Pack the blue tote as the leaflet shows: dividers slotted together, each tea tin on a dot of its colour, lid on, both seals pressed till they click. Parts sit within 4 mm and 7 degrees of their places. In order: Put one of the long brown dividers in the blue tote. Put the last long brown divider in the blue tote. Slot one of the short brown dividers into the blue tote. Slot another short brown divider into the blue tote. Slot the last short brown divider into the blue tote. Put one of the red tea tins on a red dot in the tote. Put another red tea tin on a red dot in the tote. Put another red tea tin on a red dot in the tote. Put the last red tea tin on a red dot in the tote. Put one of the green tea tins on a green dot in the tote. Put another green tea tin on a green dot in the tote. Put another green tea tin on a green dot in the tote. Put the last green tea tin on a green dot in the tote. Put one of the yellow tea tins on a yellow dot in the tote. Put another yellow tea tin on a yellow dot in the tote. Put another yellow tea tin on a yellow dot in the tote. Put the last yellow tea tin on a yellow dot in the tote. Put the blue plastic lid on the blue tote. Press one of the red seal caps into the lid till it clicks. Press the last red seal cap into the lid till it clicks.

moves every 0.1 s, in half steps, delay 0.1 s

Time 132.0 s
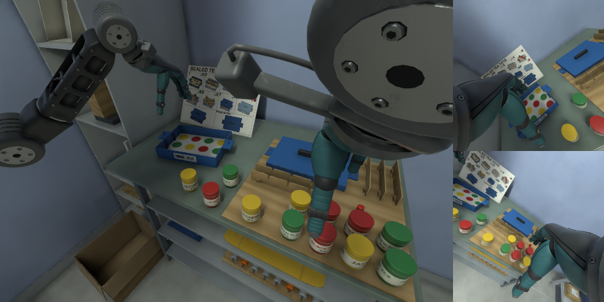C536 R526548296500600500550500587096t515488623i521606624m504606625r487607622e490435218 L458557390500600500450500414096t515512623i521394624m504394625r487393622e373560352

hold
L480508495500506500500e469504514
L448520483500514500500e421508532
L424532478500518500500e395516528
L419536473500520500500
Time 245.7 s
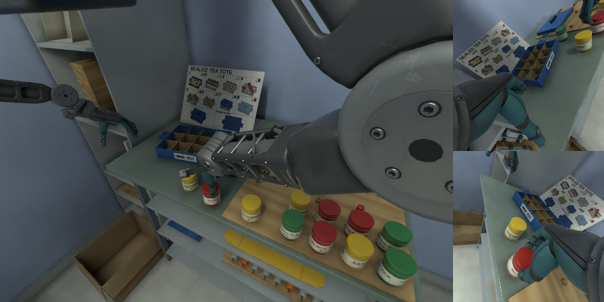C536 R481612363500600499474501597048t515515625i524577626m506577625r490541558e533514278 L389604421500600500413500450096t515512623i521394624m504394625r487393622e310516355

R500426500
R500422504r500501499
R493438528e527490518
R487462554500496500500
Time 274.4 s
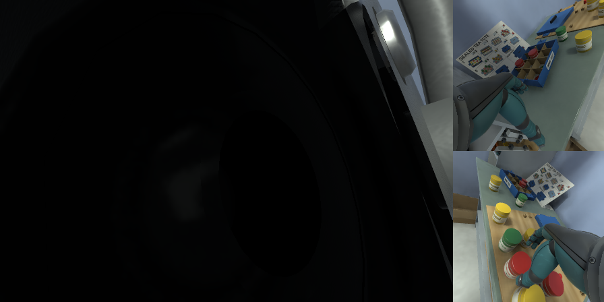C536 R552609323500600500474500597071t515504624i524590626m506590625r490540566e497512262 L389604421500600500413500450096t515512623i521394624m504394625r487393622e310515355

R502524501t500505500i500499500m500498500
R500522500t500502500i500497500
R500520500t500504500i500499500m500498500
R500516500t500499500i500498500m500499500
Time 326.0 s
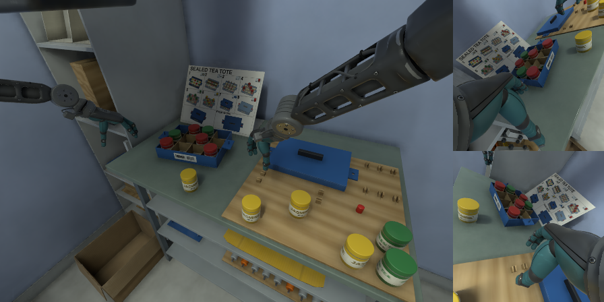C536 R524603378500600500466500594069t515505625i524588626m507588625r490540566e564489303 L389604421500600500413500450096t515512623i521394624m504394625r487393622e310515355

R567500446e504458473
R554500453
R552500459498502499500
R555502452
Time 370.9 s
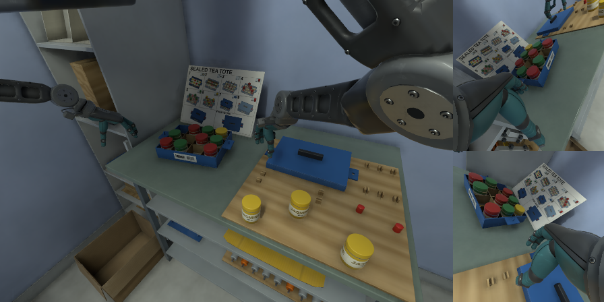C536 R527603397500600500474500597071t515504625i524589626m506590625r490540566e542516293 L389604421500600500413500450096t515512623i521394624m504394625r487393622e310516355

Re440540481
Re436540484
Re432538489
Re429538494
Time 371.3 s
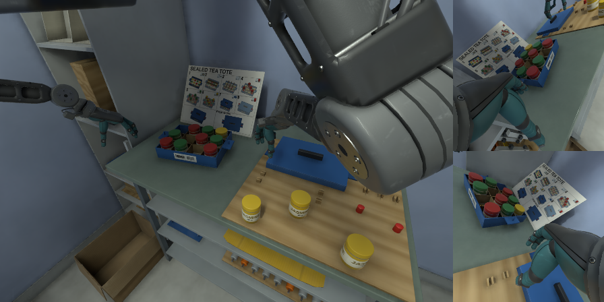C536 R527603397500600500474500597071t515504625i524589626m506590625r490540566e529525290 L389604421500600500413500450096t515512623i521394624m504394625r487393622e310516355

Re427536499
Re424536505
Re424534509
Re423532515
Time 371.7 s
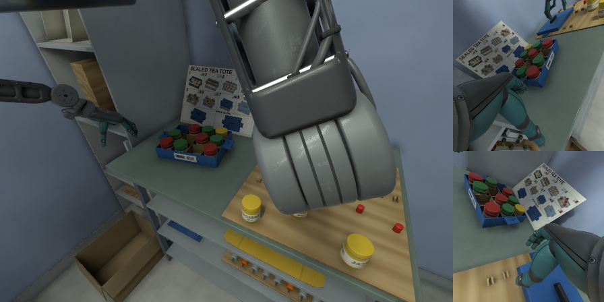C536 R527603397500600500474500597071t515504625i524589626m506590625r490540566e513532291 L389604421500600500413500450096t515512623i521394624m504394625r487393622e310516355

Re422528522
R505500494t500499500i500501500e437518515
R526500461498504499500
R546500429498508499500
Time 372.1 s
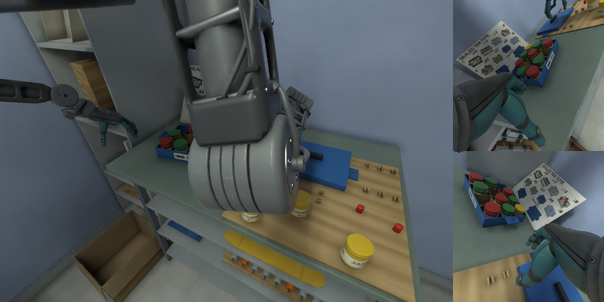C536 R529603394500600500475500597071t515504625i524590626m506590625r490540566e501535292 L388604422500600500413500450096t515512623i521394624m504394625r487393622e310515355

R553502410500508500500
R547502410500508500500
R545500409500508500500
R545500409500508500500
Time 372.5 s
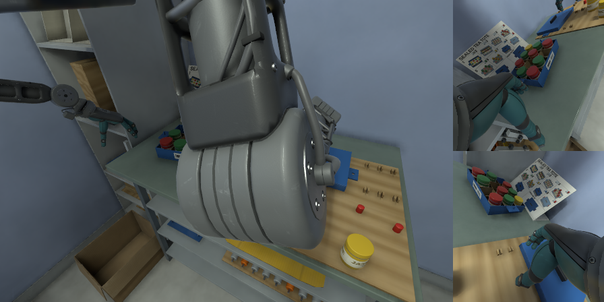C536 R539603375500600500481500598072t515503625i524590626m506590625r490540566e502528279 L389604421500600500413500450096t515512623i521394624m504394625r487393622e310515355

R544500406500508500500
R544500408500508500500e488466456
R544500408500508500500
R544502408500508500500
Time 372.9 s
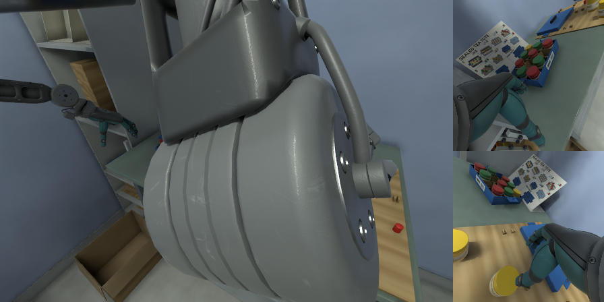C536 R548603357500600500487500599072t515503625i524590626m506590625r490540566e501522271 L389604421500600500413500450096t515512623i521394624m504394625r487393622e310516355

R544502408498508499500
R543502410498508499500
R543502410500508500500
R543502410500510500500
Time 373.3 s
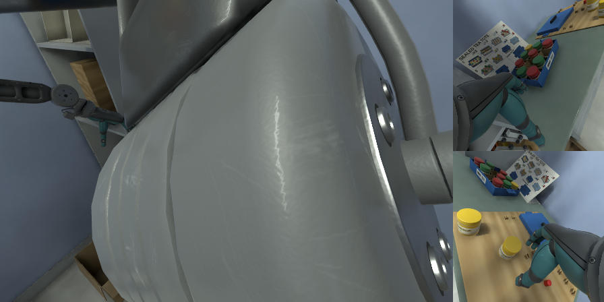C536 R558603335500600500493500600072t515503625i524590626m506590625r490540566e500514264 L389604421500600500413500450096t515512623i521394624m504394625r487393622e310516355

R541500413500508500500
R537500420500506500500
R532506431500506500500
R526512448498506499500
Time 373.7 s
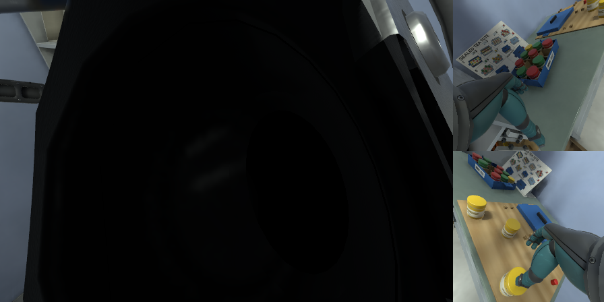C536 R566604319500600500498500600072t515503625i524590626m506590625r490540566e499512262 L389604421500600500413500450096t515512623i521394624m504394625r487393622e310516355

R514520471
R505522489
R500516500
hold
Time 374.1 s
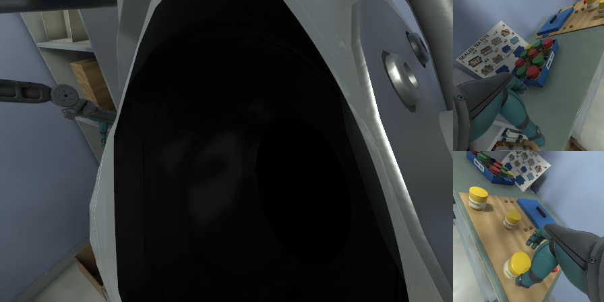C536 R568608314500600500500500600072t515503625i524590626m506590625r490540566e500514263 L389604421500600500413500450096t515512623i521394624m504394625r487393622e310516355

R500500500
hold
R500502500i500501500m500499500
R500510500t500505500i499499500m500497500r500500499
R500520500t500499500i500502500m500499500r500499500
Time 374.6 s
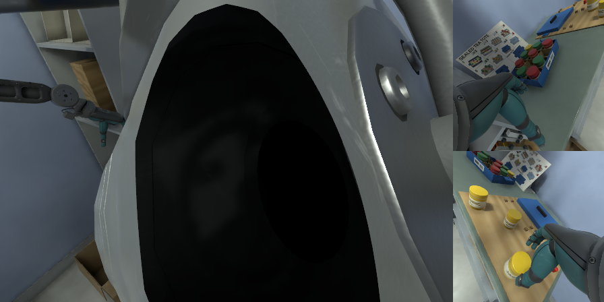C536 R568609314500600500500500600071t515504625i524590626m506589625r490540566e500514264 L389604421500600500413500450096t515512623i521394624m504394625r487393622e310516355

R500524500t500504500i500498500m500498500r500500499
R500522500t500500499i500498500m501500500r500500501
R500518500t500504500i500499500m500498500r500501500
R500514500t500509500i500497500m500495499r500500498
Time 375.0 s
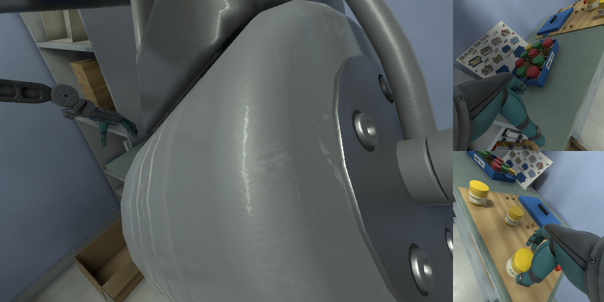C536 R568613314500600500500500600067t515507624i524589626m507587625r490540566e501517266 L389604421500600500413500450096t515512623i521394624m504394625r487393622e310516355

Rt500499500i500499500m500501500r500500501
R500502500m500502500r500500501
Rt500499500m500499501
Rt500504500i500497500m500495500
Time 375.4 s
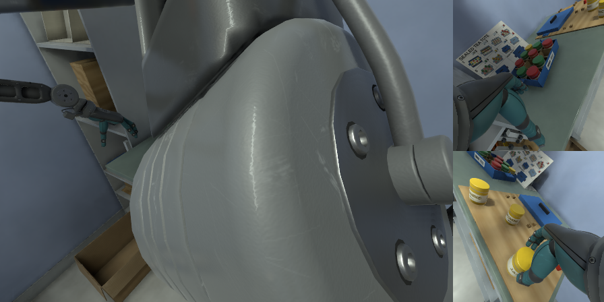C536 R568614314500600500500500600065t515507624i524588626m506587625r490540566e501517267 L389604421500600500413500450096t515512623i521394624m504394625r487393622e310516355

hold
Rt500504500m500495500
Rt500504500i500497500m500495500
Rt500504500i500497500m500495500
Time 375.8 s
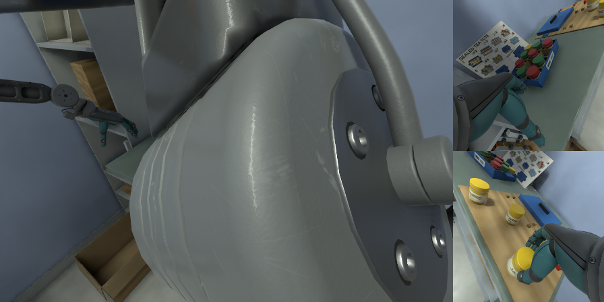C536 R568614314500600500500500600055t515513624i524584626m506580625r490540566e501517266 L389604421500600500413500450096t515512623i521394624m504394625r487393622e310516355

Rt500504500i500496500m500495500
Rt500499500i500496500m500499500
Ri500496500
Ri500495500
Ri500495500
Ri500499500
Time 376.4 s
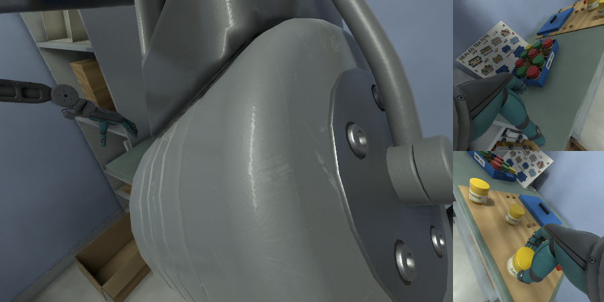C536 R568614314500600500500500600051t515512625i524579626m506578626r490540566e501517266 L389604421500600500413500450096t515512623i521394624m504394625r487393622e310516355

Rt500507499i500498499m500497499r500500499
Rt501513499i499495499m500494499r500500497
R500492500t501516498i499493499m500493498
R500478500r500500497
R501460498t501515498i499491499m500492498r500500497
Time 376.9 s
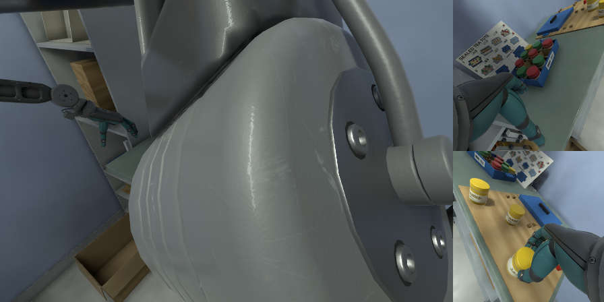C536 R568613314500600500500500600048t515514624i524577625m506577625r490541564e501516265 L389604421500600500413500450096t515512623i521394624m504394625r487393622e310516355

R501444498
R500428500r500500497
R498418504r500500497
R482434522502498501500
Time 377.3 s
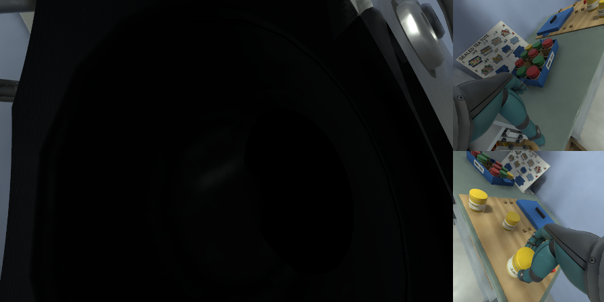C536 R568600314501600499500501600048t515514624i524577625m506576625r490541560e498509259 L389604421500600500413500450096t515512623i521394624m504394625r487393622e310516355

R460466549502494501500r500501497
R444492568500492500500
R442498572500492500500
R444500573502492501500t500515498r500501499
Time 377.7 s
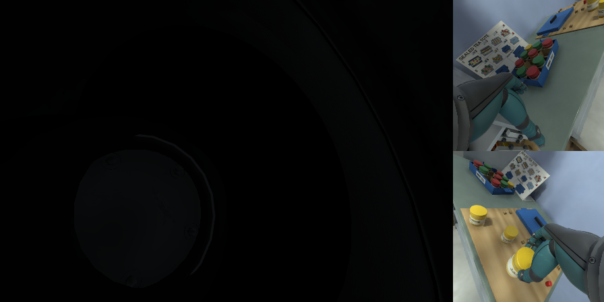C536 R559593325501600499496501600048t515514624i524577625m506576625r490542557e495508258 L389604421500600500413500450096t515512623i521394624m504394625r487393622e310516355

R444500573502492501500
R445500575500492500500
R446500573500492500500
R447498572502492501500
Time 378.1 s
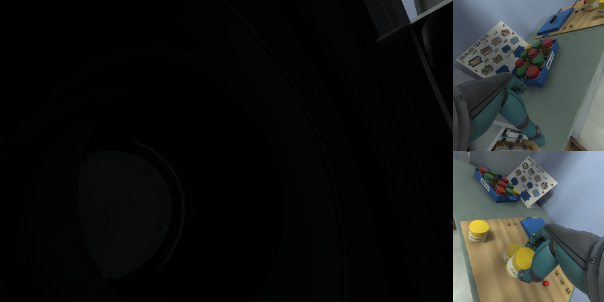C536 R547593340501600500490500600048t515514624i524577625m506576625r490542556e494510260 L389604421500600500413500450096t515512623i521394624m504394625r487393622e310516355

R445498571502492501500
R445500571500492500500
R442500572500492500500e522514513
R441500574499492502500
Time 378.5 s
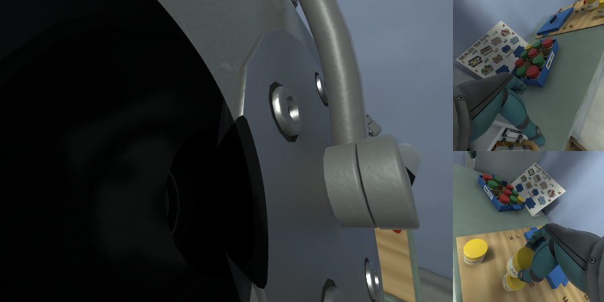C536 R536594356500600500484500599047t515514624i524577625m506576625r490542556e495515264 L389604421500600500413500450096t515512623i521394624m504394625r487393622e310516355

R444500573500492500500
R441498574502494501500
R441498569502494501500e505532534
R440500566500492500500e521526530
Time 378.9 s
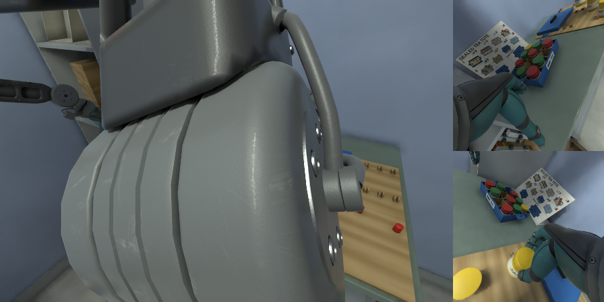C536 R524594369500600500480500598047t515514624i524577625m506576625r490542556e495520269 L389604421500600500413500450096t515512623i521394624m504394625r487393622e310516355

R436500562500490500500
R430500561500492500500
R428498560502492501500e506528537
R429498558502492501500
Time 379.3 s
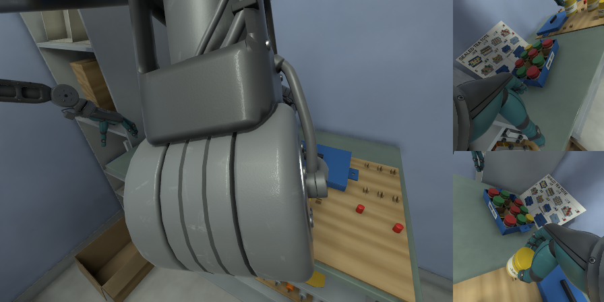C536 R508594385500600500473500596047t515514624i524577625m506576625r490542556e497528278 L389604421500600500413500450096t515512623i521394624m504394625r487393622e310516355

R432498556500492500500e513526542
R427500557499492502500e510528547
R429498558500492500500e504528551
R430498557500492500500e509526554
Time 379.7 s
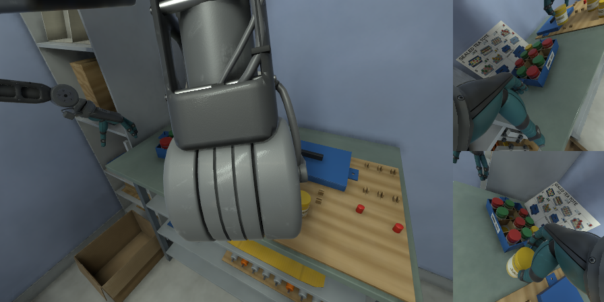C536 R493594397500600500467501595047t515514624i524577625m506576625r490542556e498534288 L389604421500600500413500450096t515512623i521394624m504394625r487393622e310516355

R428498556502490501500e508524555
R432500556502490501500e513524560
R430500557500492500500e508524564
R431500557500492500500t502515498r500501499e510520570
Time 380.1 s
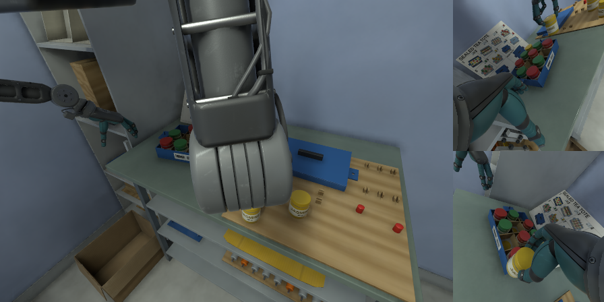C536 R480594408500600500462500592047t515514624i524577625m506576625r490542556e500538297 L389604421500600500413500450096t515512623i521394624m504394625r487393622e310516355

R430498557501492503500e517516573
R439504550502494501500e514512567
R451512540500494500500e506510556
R468520524e511504541
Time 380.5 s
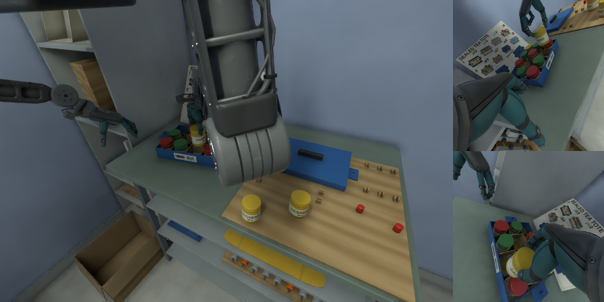C536 R464594421501600500456500590047t516514624i524577625m506576625r490543555e502542315 L389604421500600500413500450096t515512623i521394624m504394625r487393622e310516355

R486526511
R499522502e510498507
hold
hold
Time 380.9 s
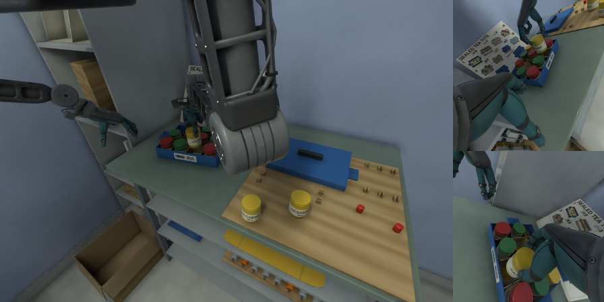C536 R461599423500600500455500589047t516514624i524577625m506576625r490543555e504542318 L389604421500600500413500450096t515512623i521394624m504394625r487393622e310516355

hold
R501502498
R501508498
R499514497
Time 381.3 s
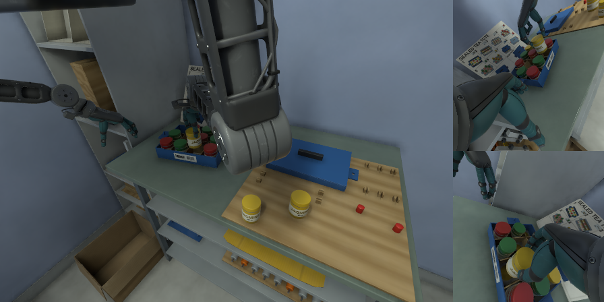C536 R462600423500600500455500589047t516514624i524577625m506576625r490543555e504542318 L389604421500600500413500450096t515512623i521394624m504394625r487393622e310516355

R499516497
R501518498
R501524498
R500528500t500515498
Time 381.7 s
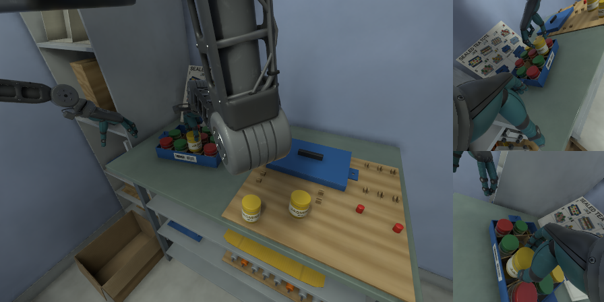C536 R462604422500600500455500589047t516514624i524577625m506576625r490543555e504542318 L389604421500600500413500450096t515512623i521394624m504394625r487393622e310515355

R500532500
R500530500
R500528500
R500526500
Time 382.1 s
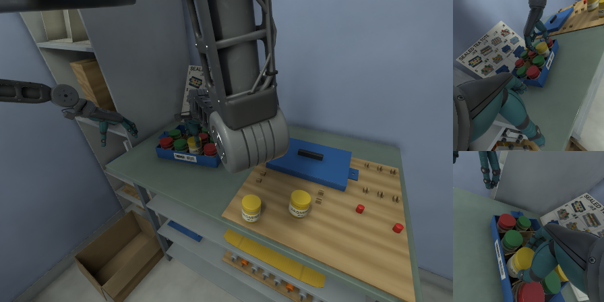C536 R462611422500600500455500589047t515514624i524577625m506576625r490543555e504542319 L389604421500600500413500450096t515512623i521394624m504394625r487393622e310516355

R500522500
R501516498
R500512500
R499510502
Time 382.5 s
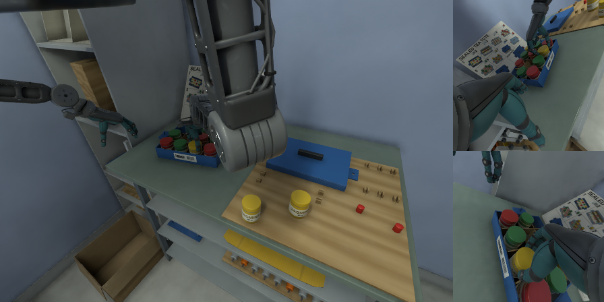C536 R462615422500600500455500589047t515514624i524577625m506576625r490543555e503542320 L389604421500600500413500450096t515512623i521394624m504394625r487393622e310516355

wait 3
Rt500508499i500496499m500496499
Rt500499500i500499500m500499500
Rt500498500i500502500m500502500
Rt500496500i500504500m500504500
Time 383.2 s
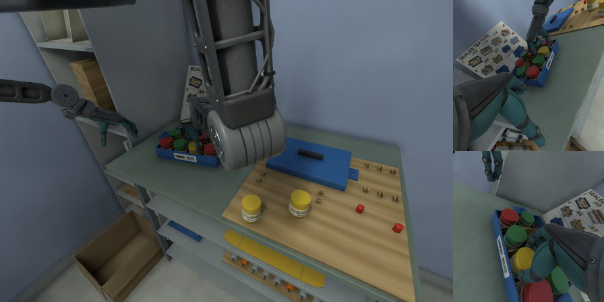C536 R461615422500600500455500589050t515512624i524577625m506577625r490543555e503542320 L389604421500600500413500450096t515512623i521394624m504394625r487393622e310516355

Rt500492500i500511500m500511500r500499503
Rr500499505
Rt500497500i500506500r500499505
Rm500502500r500499505
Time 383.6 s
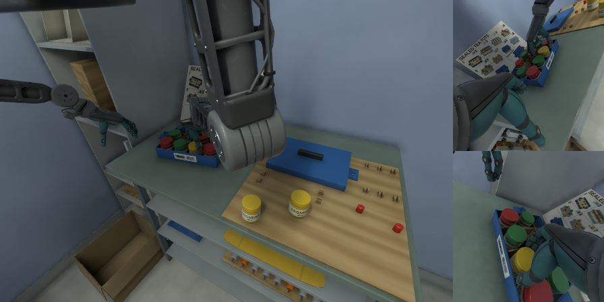C536 R461615422500600500455500589068t515505624i524588626m506587625r490542560e503542320 L389604421500600500413500450096t515512623i521394624m504394625r487393622e310515355

Rr500499505
Rr500499504
Rr500499503
Rr500499502
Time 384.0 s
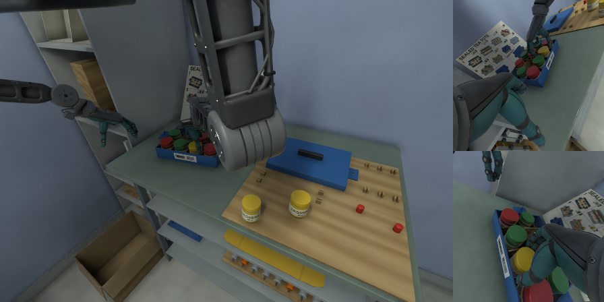C536 R461615422500600500455500589067t515506624i524588626m506588625r490540565e503542320 L389604421500600500413500450096t515512623i521394624m504394625r487393622e310515355

hold
R500494500
R500480500
R501464498
R501448498
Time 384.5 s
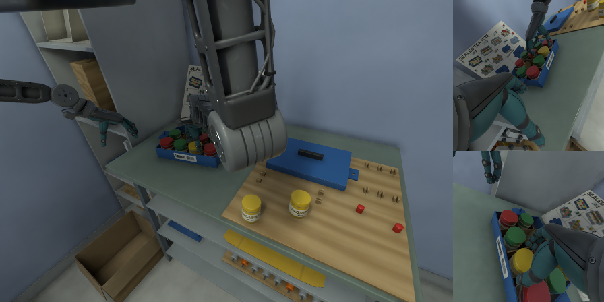C536 R461611422500600500455500590067t515506624i524588626m506588625r490540566e504542319 L389604421500600500413500450096t515512623i521394624m504394625r487393622e310515355

R518450487500502500500
R546466467500506500500
R568486449500510500500t500499500i500501500m500501500
R576496442500512500500
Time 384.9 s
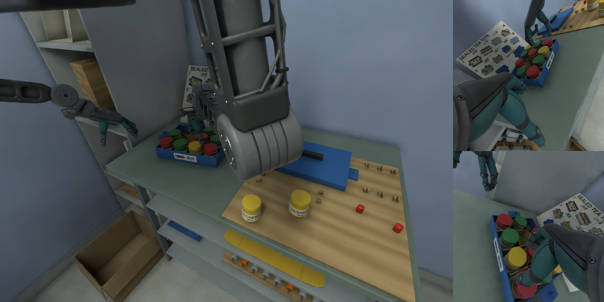C536 R470603416500600500459500591067t515506624i524588626m506588625r490540566e509540310 L389604421500600500413500450096t515512623i521394624m504394625r487393622e310515355

R578500443500512500500
R581500444500512500500t500499500m500501500
R582500443498512499500t500498500i500501500m500501500
R581500440498512499500m500501500e535462439
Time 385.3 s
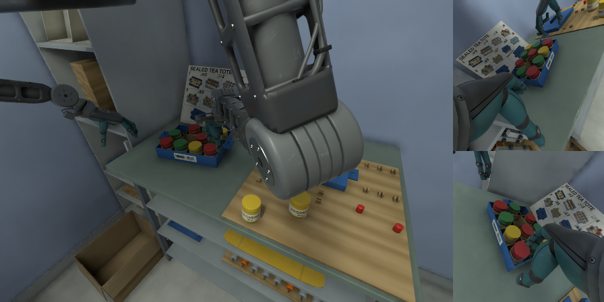C536 R487603404500600500468500595069t515505624i524589626m506589625r490540566e519533297 L389604421500600500413500450096t515512623i521394624m504394625r487393622e310515355

R581502440500512500500i500502500m500501500
R581502440500512500500m500501500
R579500439500512500500
R575500434500512500500
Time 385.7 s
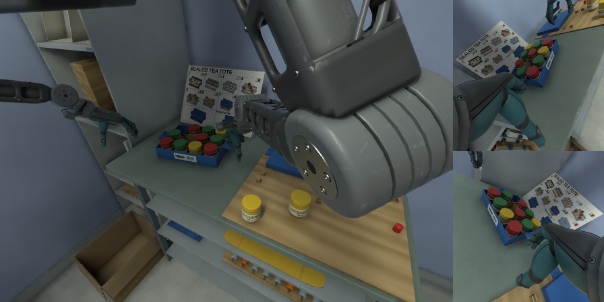C536 R505603391500600500476500597071t515504624i524590626m506590625r490540566e527522285 L389604421500600500413500450096t515512623i521394624m504394625r487393622e310516355

R573502429500512500500
R571502428500512500500
R570502430498512499500
R570500430498512499500
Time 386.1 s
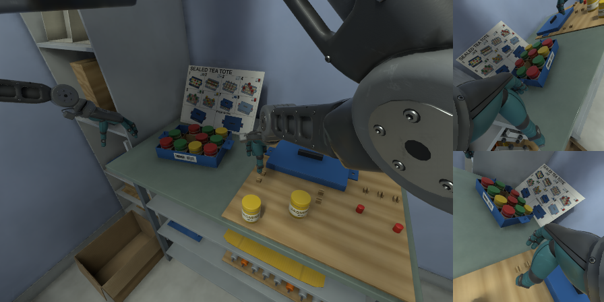C536 R520603375500600500485500599072t515504624i524590626m507590625r490540566e534509275 L389604421500600500413500450096t515512623i521394624m504394625r487393622e310516355

R570500430500512500500
R569502429500512500500
R568502431500512500500
R563502435499512497500
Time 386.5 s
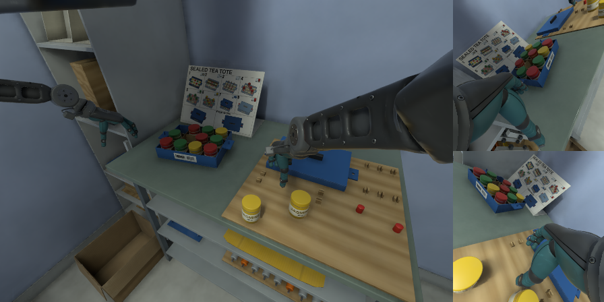C536 R535604360499600500494500600072t515504624i524590626m507590625r490540566e540495269 L389604421500600500413500450096t515512623i521394624m504394625r487393622e310516355

R554502446499508497500
R540506460500506500500e513472497
R532508471500506500500e494492490
R519516480e487508491
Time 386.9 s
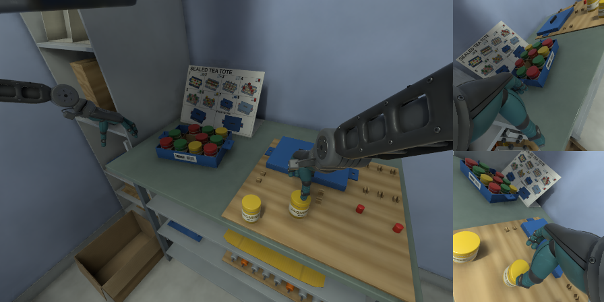C536 R545604351500600500500500600072t515504624i524590626m507590625r490540566e542489268 L389604421500600500413500450096t515512623i521394624m504394625r487393622e310516355

R508522488
R504518496
hold
R500502500
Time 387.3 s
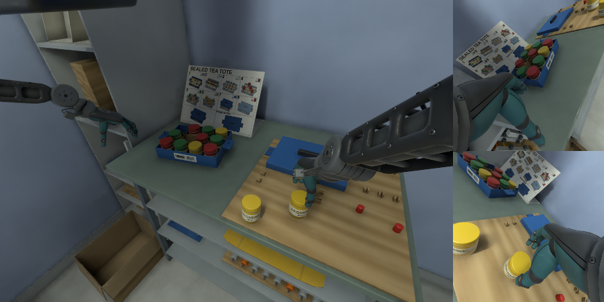C536 R546608349500600500500500600072t515504624i524590626m507590625r490540566e542490268 L389604421500600500413500450096t515512623i521394624m504394625r487393622e310516355

hold
Ri500499500
R500508500
R500518500t500501500i500498500m500499500
R500522500t500504500m500498500
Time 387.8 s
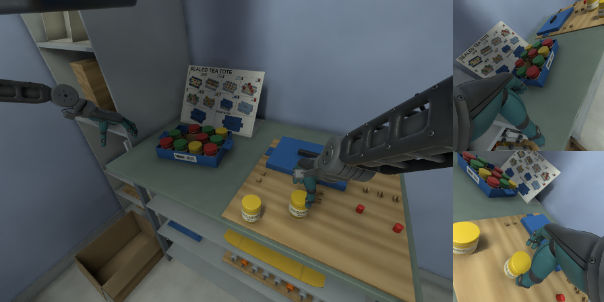C536 R546608349500600500500500600071t515504624i524590626m507590625r490540566e542491269 L389604421500600500413500450096t515512623i521394624m504394625r487393622e310516355

R500522500t500501500m500499500
R500520500t500504500i500499500m500498500
R500516500t500499500m500499500
R500510500t500499500
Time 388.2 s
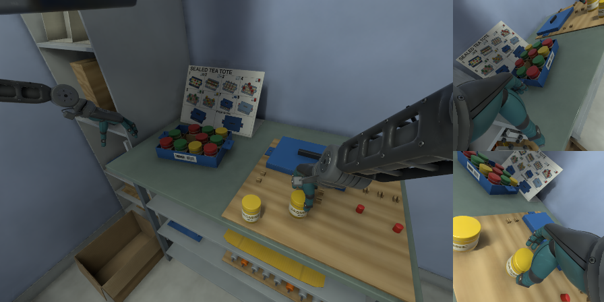C536 R546614349500600500500500600067t515507624i524588626m506588625r490540566e543494272 L389604421500600500413500450096t515512623i521394624m504394625r487393622e310516355

Rt500499500
hold
Rt500502500i500498500m500498500
Rt500505500i500496500m500495500
Ri500495500m500495500
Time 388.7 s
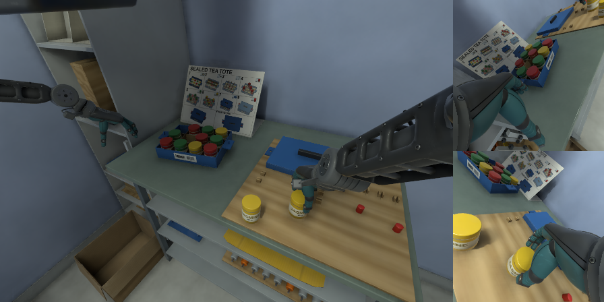C536 R546614349500600500500500600064t515507624i524586626m506586625r490540566e543494272 L389604421500600500413500450096t515512623i521394624m504394625r487393622e310516355

Rt500505500i500495500m500495500
Rt500504500i500495500m500495500
Rt500504500i500495500m500495500
Rt500504500i500495500m500495500
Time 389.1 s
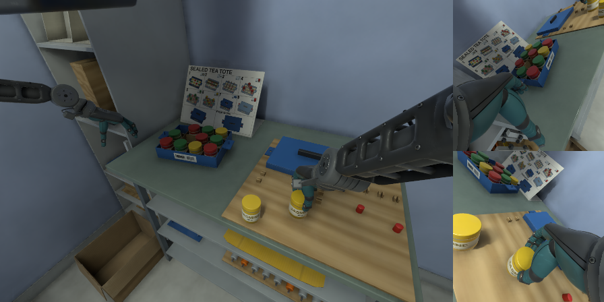C536 R546614349500600500500500600052t515513624i524580626m506579625r490540566e543494272 L389604421500600500413500450096t515512623i521394624m504394625r487393622e310516355

Rt500504500i500495500m500495500
Rt500501500i500499500m500499500
Rt500506499i499498499m500498499r500500499
Rt501512498i499495499m500496498r500500497
Rt501515498i499493499m500494498
Rr500500497
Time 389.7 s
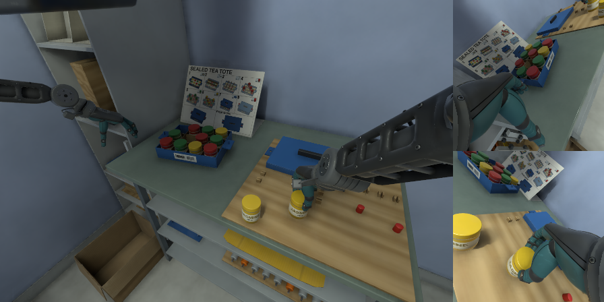C536 R546614349500600500500500600048t515515624i524578625m506577625r490540564e543494272 L389604421500600500413500450096t515512623i521394624m504394625r487393622e310516355

Rt501515498i499491499m500492499r500500497
R499490502
R499476502r500500497
R500464500
